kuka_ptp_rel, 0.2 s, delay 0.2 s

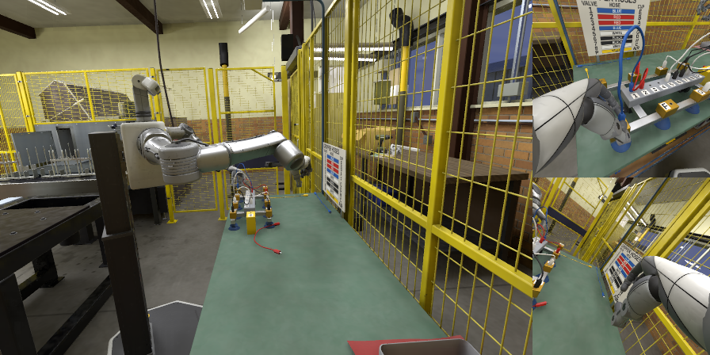R joints -1 87 4 107 126 -37 -43, 580 -471 1112, 36 31 -88, 67 57 48, 13, tips 16 31 122, 18 71 123, 7 47 80, -11 44 72. L joints 67 73 -105 104 -16 15 131, 543 188 948, -30 -48 -82, -85 52 1, 1, tips 18 -38 122, 19 -63 123, 7 -48 67, -11 -46 60. Torso joints 790. Base. Camera -4 -1354 1369, 42 88 -22, 90 -44 -4

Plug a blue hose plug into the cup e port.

R: PTP_REL {A1 0.11, A2 0.01, A3 -0.11, A4 -0.01, A5 -0.04, A6 0.01, A7 0.05}
R: GRIP(12.7)
L: PTP_REL {A1 -0.54, A2 -0.23, A3 0.29, A4 -0.37, A5 0.13, A6 0.06, A7 -0.40}
L: GRIP(0.0)
